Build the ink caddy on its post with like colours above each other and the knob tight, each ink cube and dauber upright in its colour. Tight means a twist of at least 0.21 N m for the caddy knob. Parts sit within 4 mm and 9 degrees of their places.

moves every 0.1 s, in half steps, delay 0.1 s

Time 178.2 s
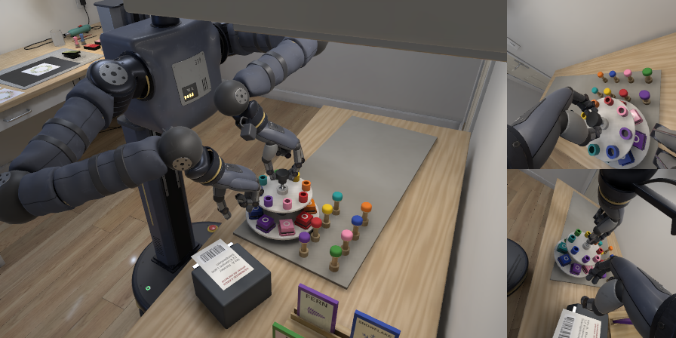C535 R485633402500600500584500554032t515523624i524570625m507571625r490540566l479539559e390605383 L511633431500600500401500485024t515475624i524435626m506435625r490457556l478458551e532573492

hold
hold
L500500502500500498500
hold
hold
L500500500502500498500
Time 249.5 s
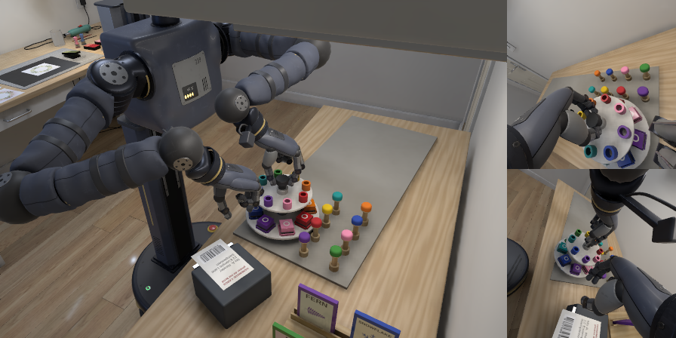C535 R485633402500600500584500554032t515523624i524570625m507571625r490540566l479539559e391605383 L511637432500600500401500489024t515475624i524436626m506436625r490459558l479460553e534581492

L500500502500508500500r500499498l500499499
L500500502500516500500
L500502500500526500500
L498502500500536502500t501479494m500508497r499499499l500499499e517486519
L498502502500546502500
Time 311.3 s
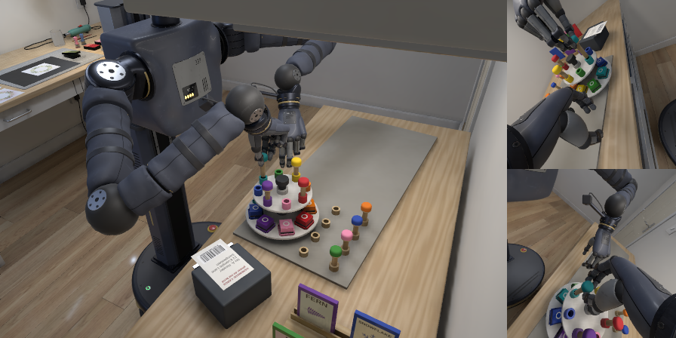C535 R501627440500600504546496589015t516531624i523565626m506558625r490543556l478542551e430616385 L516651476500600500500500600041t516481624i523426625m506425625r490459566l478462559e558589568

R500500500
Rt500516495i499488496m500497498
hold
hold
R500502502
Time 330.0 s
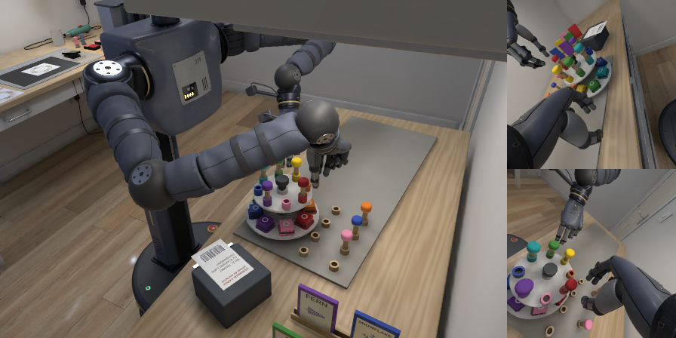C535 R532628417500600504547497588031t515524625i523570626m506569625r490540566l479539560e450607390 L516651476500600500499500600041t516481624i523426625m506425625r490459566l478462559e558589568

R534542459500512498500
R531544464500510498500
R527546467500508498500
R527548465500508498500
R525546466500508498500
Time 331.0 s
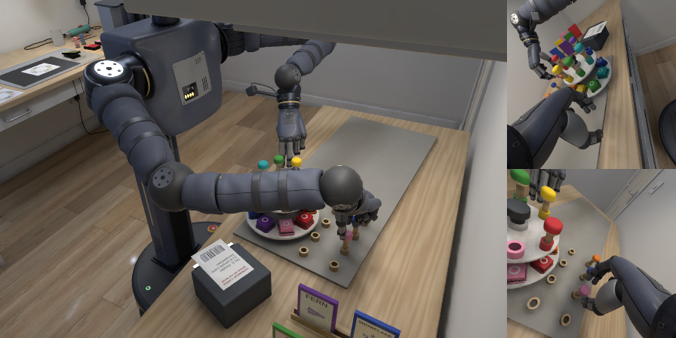C535 R544650402502600504558496582031t515524625i523570626m506569625r490540566l479539560e456612395 L516651476500600500500500600041t516481624i523426625m506425625r490459566l478462559e559589568

R500520500
R500516500
R500512500
hold
hold
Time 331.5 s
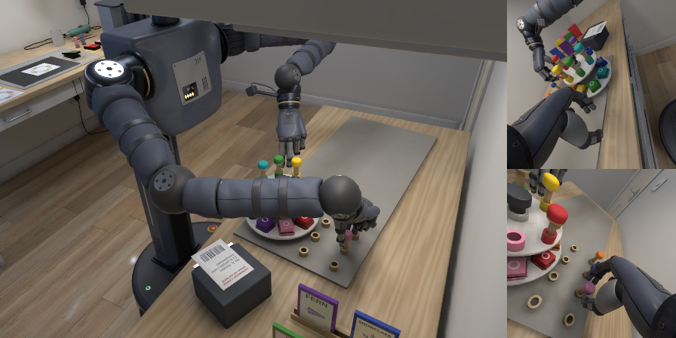C535 R544654402502600503558496582031t515524625i523570626m506569625r490540566l479539560e456614396 L516651476500600500500500600041t516481624i523426625m506425625r490459566l478462559e559589568

hold
Rt500506500i500494500m501496500
hold
Ri500494500m500496500
Rt500505500i500494500m500495500
Rt501500500i500498500
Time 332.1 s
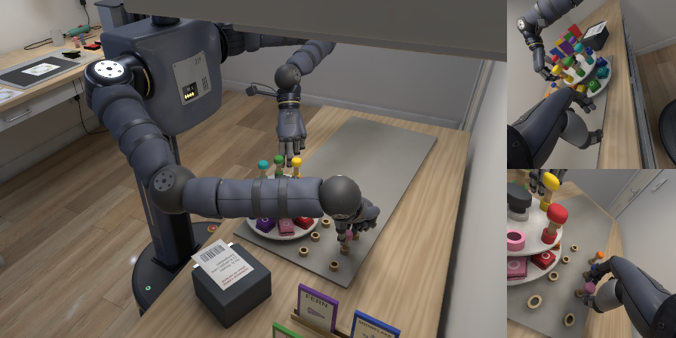C535 R544654402502600503558496582020t515529625i524564626m506565625r490540566l479539560e456614396 L516651476500600500500500600041t516481624i523426625m506425625r490459566l478462559e559589568

Rm500498500
Rt501508498i500495498m500498499
Rt501516496i499492498m499496498r500500497l501500498
Rt501518495i499492498m499495498
Rt501517495i498491498m500494498r500500497l501501497
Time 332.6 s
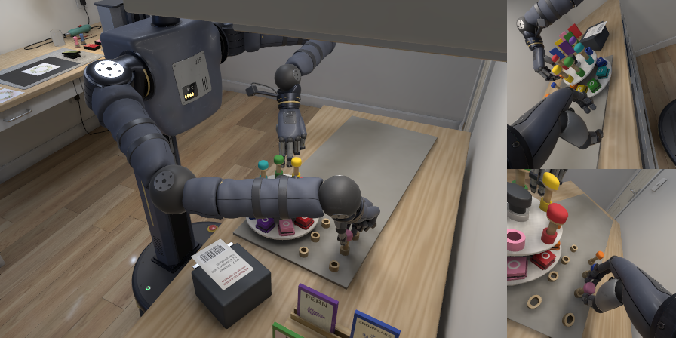C535 R544654402502600503558496582018t515530625i524562626m506563625r490540564l479539558e456614396 L516651476500600500500500600041t516481624i523426625m506425625r490459566l478462559e559589568

Ri498490497m500493497r500500497l501500497
R500496500t502517495r500500497
R500490500r500500497l500500498
R500480500r500500497l500500498
R498470502t502518494l500500498e498482490
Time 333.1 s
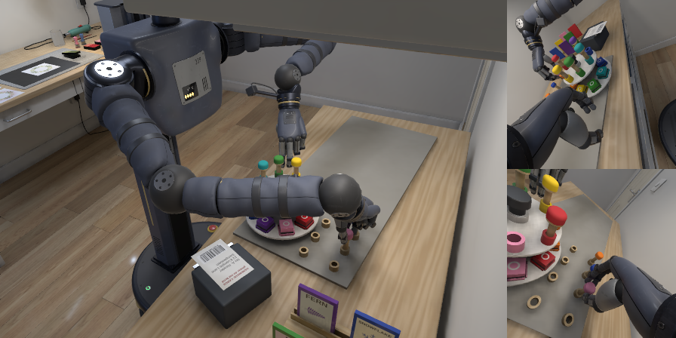C535 R544652402502600503558496582017t514530625i524562626m506563625r490540559l479539554e456613396 L516651476500600500500500600041t516481624i523426625m506425625r490459566l478462559e559589568

R495460505500498500500i499490496m500492497r500501498l500501498
R486454509500492500500
R475448514502486500500
R465440516502482500500i498490497r499501499l500501499
R457434518500478500500
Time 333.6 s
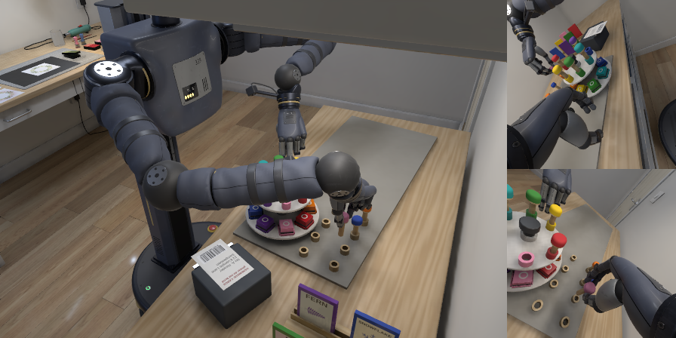C535 R539639404502600504550495586017t514531624i525562625m506563625r490541557l479540552e454608392 L516651476500600500500500600041t516481624i523426625m506425625r490459566l478462559e559589568

R454430523500474500500
R451436526500474502500r500501499l500501499
R447450529500472502500
R445468529500472502500
R449482526500472502500e481496490
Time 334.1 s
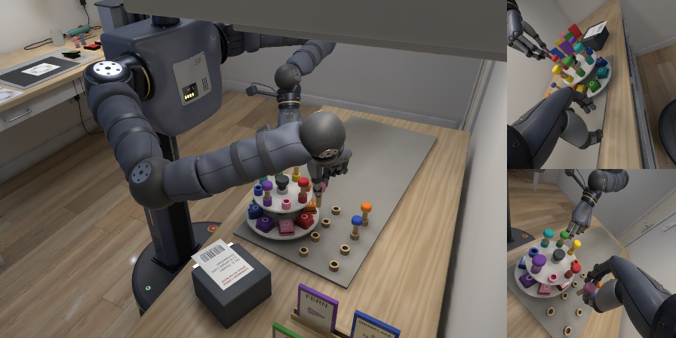C535 R526624411501600504528496596017t514531624i525562626m506563625r490542556l478542551e449605389 L516651476500600500500500600041t516481624i523426625m506425625r490459566l478462559e558589568

R452494523500472502500
R455500519502474500500
R458502514502476502500
R464504512500480502500t503518494r500501500
R476506510500486500500
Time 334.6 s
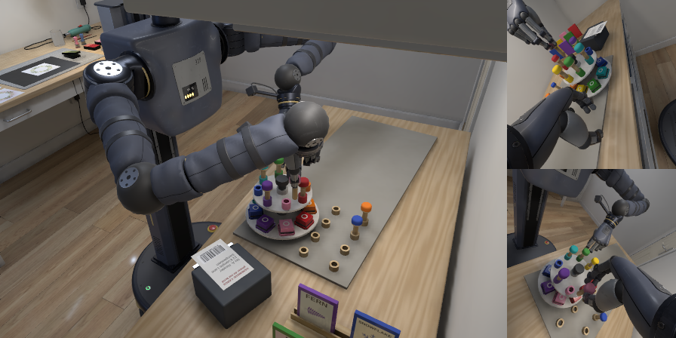C535 R514624416500600504505496600016t515531624i524561625m506563625r490542556l478542551e445606387 L516651476500600500500500600041t516481624i523426625m506425625r490459566l478462559e559589568

R485510506
R494510501
R498506500500500502500
hold
hold
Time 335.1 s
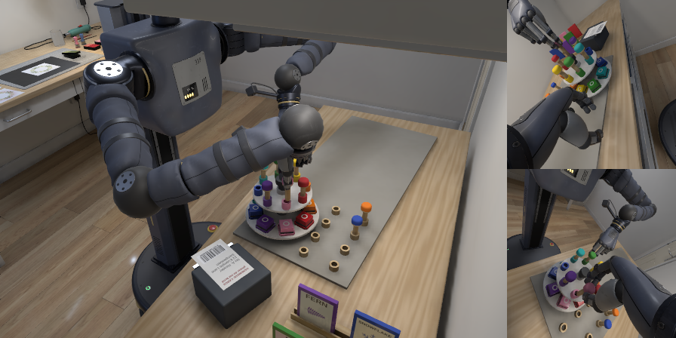C535 R512626417500600504503496600016t515531624i525561625m506563625r490543556l478542551e443608387 L516651476500600500500500600041t516481624i523426625m506425625r490459566l478462559e558589568

hold
R500502500
R498502500
R496502501500500502500
R498504500
R500508502
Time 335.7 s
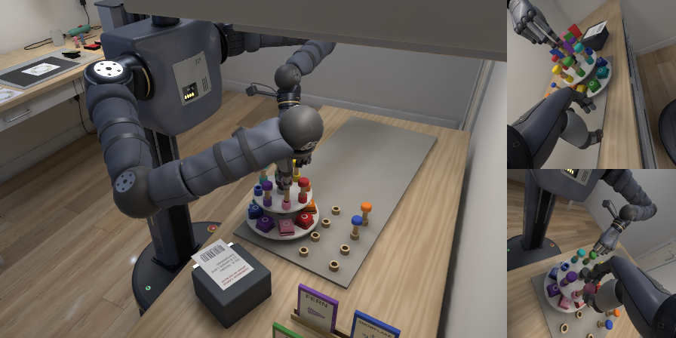C535 R512626417499600504503496600016t515531624i525561625m506563625r490543556l478542551e443608387 L516651476500600500500500600041t516481624i523426625m506425625r490459566l478462559e559589568

R500508502
R498506502
R498506500
R500506500
R500504500
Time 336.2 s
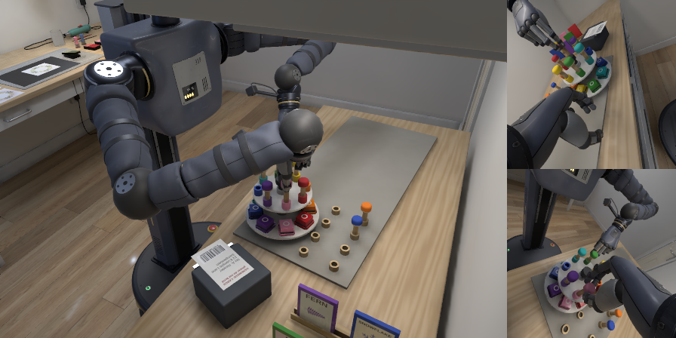C535 R512628417499600504503496600016t515531624i525561625m506563625r490543556l478542551e443609387 L516651476500600500500500600041t516481624i523426625m506425625r490459566l478462559e559589568

Rt502517495m500491496
hold
hold
R500502500
R500506498
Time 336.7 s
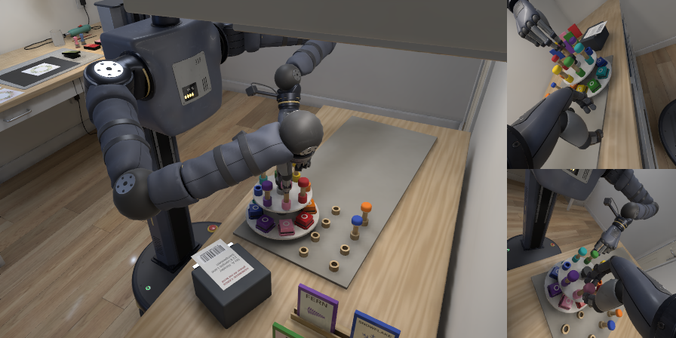C535 R512629417499600504503496600016t515531624i525561625m507563625r490543556l478542551e443609387 L516651476500600500500500600041t516481624i523426625m506425625r490459566l478462559e558589568

R500510498
R500512498502500502500
R498510498
R498508498
hold
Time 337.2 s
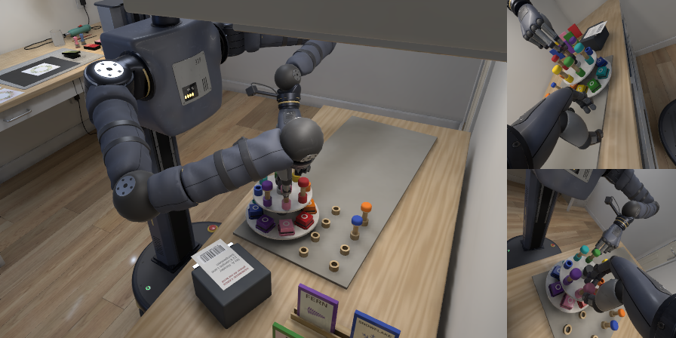C535 R511631417498600506503494600016t515531624i525561625m507563625r490543556l478542551e442610387 L516651476500600500500500600041t516481624i523426625m506425625r490459566l478462559e558589568

hold
R500502500t502513496i498493498m499493497
Rt501505499i499498499m500498499
Rt500499500i500501500m500501500
Rt500498500i500502500m501502500
Rt500497500i500503500m500503500
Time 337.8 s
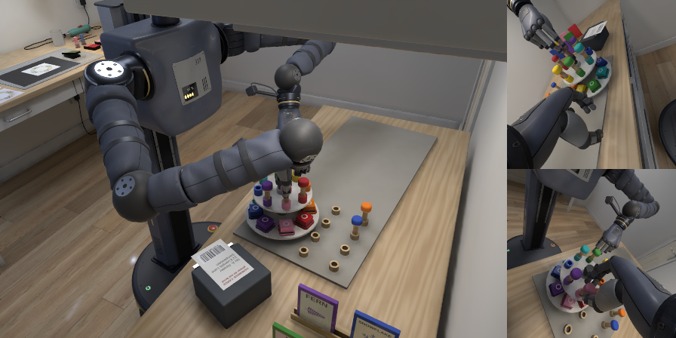C535 R511631417498600505503495600019t515529625i524562625m506564625r490543556l478542551e442610387 L516651476500600500500500600041t516481624i523426625m506425625r490459566l478462559e558589568

Rt500496500i500504500m500504500
Rt500495500i500507500m500506500r500499502l500498504
Rt500497500m500503500r500498506l500499503
Rr500499504l501498506
Ri499501500l500500503
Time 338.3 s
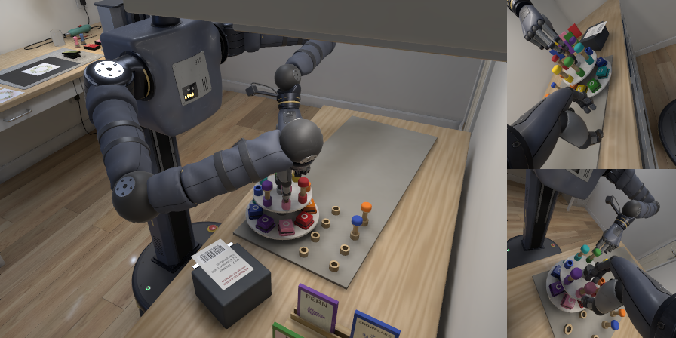C535 R511632417498600505503495600031t515524625i524569625m507570625r490541560l478540554e442611387 L516651476500600500500500600041t516481624i523426625m506425625r490459566l478462559e558589568

Rr500500502l500500503
Rl500500502
Rr500500502
Rr500500502
Rr500500502l501500501
R500498500r500500502
R500492500
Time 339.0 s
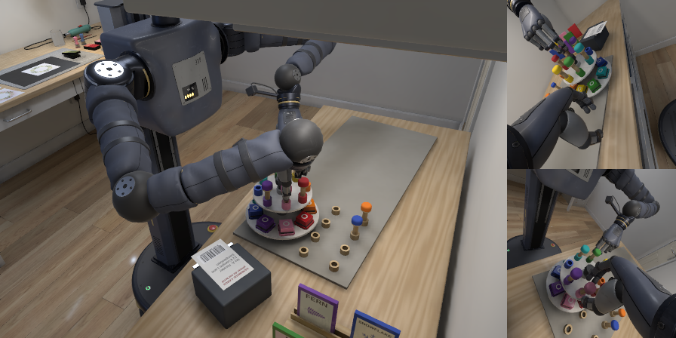C535 R511631417498600505503495600031t515524625i523570625m507570625r490541565l479540559e442610387 L516651476500600500500500600041t516481624i523426625m506425625r490459566l478462559e558589568

R500484500r500499501l500499501
R500474500r500499501
R500468502
R506474501500508500500
R514484499500516500500
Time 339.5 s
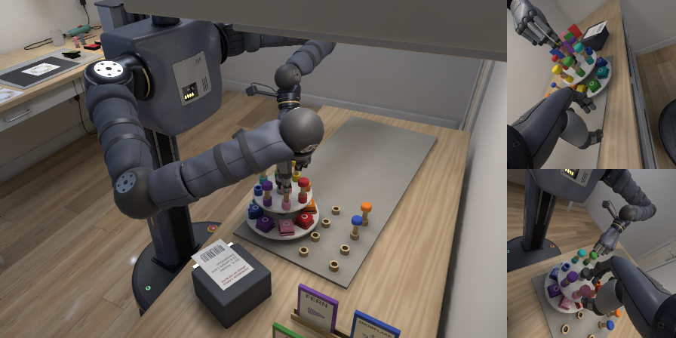C535 R512625417498600506505495600031t515524625i523570625m507570625r490540566l479539560e444608387 L516651476500600500500500600041t516481624i523426625m506425625r490459566l478462559e558589568

R519492496500522500500
R522496497500526500500e493494495
R522500497500530498500
R522500499500532498500
R522500499500532500500
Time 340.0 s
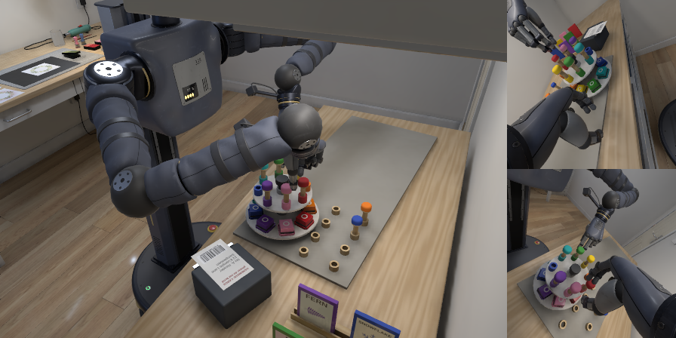C535 R518624416500600506529495596031t515524625i523570625m507570625r490540566l479539560e442607386 L516651476500600500500500600041t516481624i523426625m506425625r490459566l478462559e558589568

R522500499500530500500
R524502497500530498500
R524502499500530498500
R524502499500530500500
R524506499498528500500
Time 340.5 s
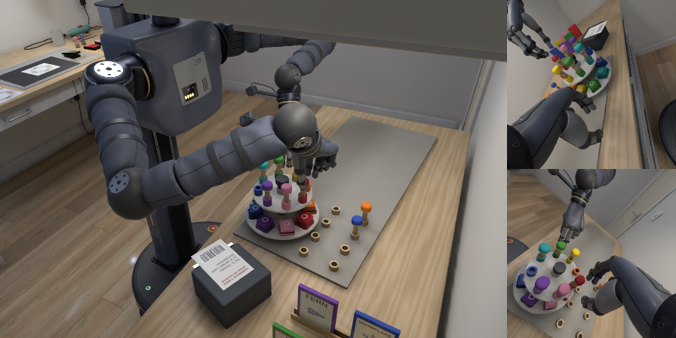C535 R524625415501600505554495584031t515524625i523570625m507570625r490540566l479539560e441608386 L516651476500600500500500600041t516481624i523426625m506425625r490459566l478462559e559589568

R526512498498528500500
R526514498500526498500
R526518498500524498500
R526520498500524500500
R526522498500524500500
